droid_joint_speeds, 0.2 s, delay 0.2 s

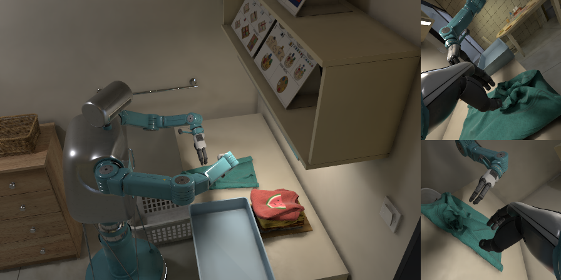R joints 101 31 -100 75 132 -48 -57, 575 -65 148, 2 18 -98, 13 98 18, 39, tips 15 20 124, 21 74 125, 4 73 125. L joints 52 32 -39 96 89 -71 -45, 501 83 107, 3 -29 -96, -11 95 -29, 36, tips 15 -22 125, 21 -72 126, 4 -73 126. Torso joints 264. Base. Camera 270 -1426 1378, 15 79 -60, 98 -21 -3

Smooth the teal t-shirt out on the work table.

[0.00, 0.00, 0.00, 0.00, 0.00, 0.00, 0.00, 0.60, 0.000, 0.000, 0.000, 0.000, 0.000, 0.000, 0.000, 0.000, 0.000, 0.10, 0.06, 0.04, -0.10, 0.07, -0.13, -0.07, 0.61, -0.001, 0.006, 0.000, 0.000, 0.000, 0.000, 0.000, 0.000, 0.000, 0.000, 0.000, 0.000, 0.00]
